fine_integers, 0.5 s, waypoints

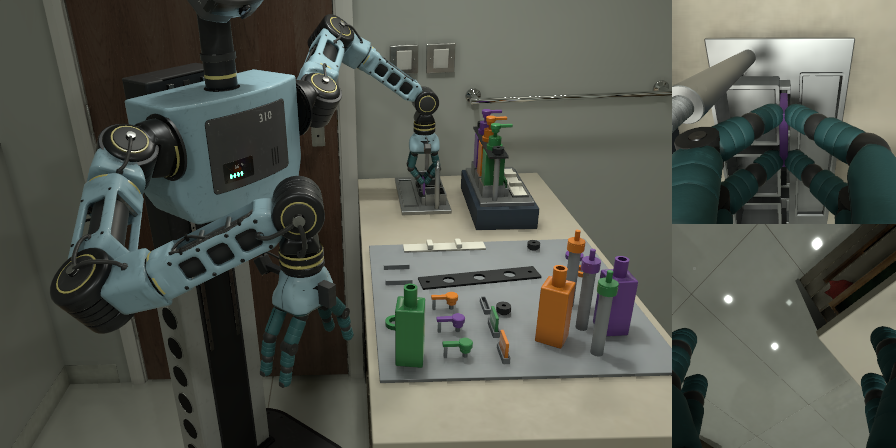R 470 -231 187, 0 0 -100, 0 100 0, 112, tips 19 -66 131, 19 66 131, -19 66 131, -19 -66 131. L 88 647 88, 0 0 -100, -77 -63 0, 0, tips 19 8 130, 19 -8 131, -19 -8 131, -19 8 130. Base. Camera 987 -733 720, -61 67 -43, 76 65 -4
47029,-23067,18711,-1,-31399,14,11170,1857,-6586,13115,1857,6571,13121,-1857,6571,13121,-1857,-6571,13121,8774,64691,8760,28399,-13426,-70,0,1858,772,13030,1857,-807,13061,-1857,-778,13055,-1857,811,13046,0,0,0

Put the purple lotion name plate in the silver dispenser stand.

47056,-23057,18693,0,-31397,-3,11170,1857,-6583,13117,1857,6567,13123,-1857,6567,13123,-1857,-6567,13123,8696,64674,7665,28400,-13427,-74,0,1858,-635,12331,1857,1486,11668,-1857,1479,11751,-1857,-1441,11738,-23,-2,0
